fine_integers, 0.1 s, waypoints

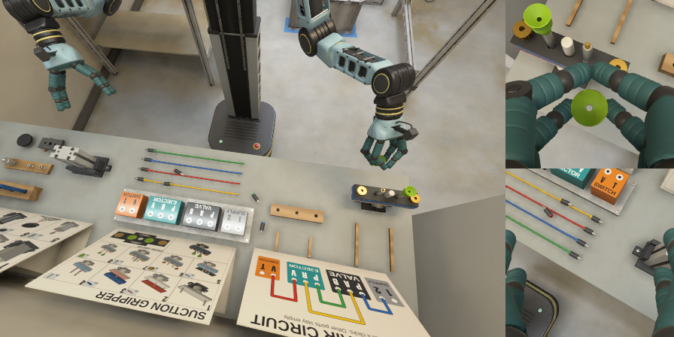R 447 -301 286, 58 34 -74, 50 -87 0, 112, tips 19 -66 131, 19 66 131, -19 66 131, -19 -66 131. L 486 551 196, 61 25 -75, 38 -92 1, 0, tips 19 8 128, 19 -6 127, -19 -18 130, -19 18 131. Base. Camera 770 249 803, -33 -9 -94, -16 99 -4
44697,-30087,28589,-26728,-7168,-10318,11170,1857,-6601,13109,1857,6586,13115,-1857,6587,13115,-1857,-6593,13112,48647,55064,19614,-27700,-5532,-10433,0,1863,829,12821,1857,-555,12664,-1857,-1825,13049,-1857,1803,13074,0,0,0

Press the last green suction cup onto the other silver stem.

44722,-30207,28544,-26751,-7210,-10304,11170,1857,-6583,13117,1857,6567,13123,-1857,6567,13123,-1857,-6567,13123,48584,55423,19802,-27572,-5672,-10408,0,1864,717,12725,1857,-320,12540,-1857,-356,12488,-1857,204,12473,1,-78,9
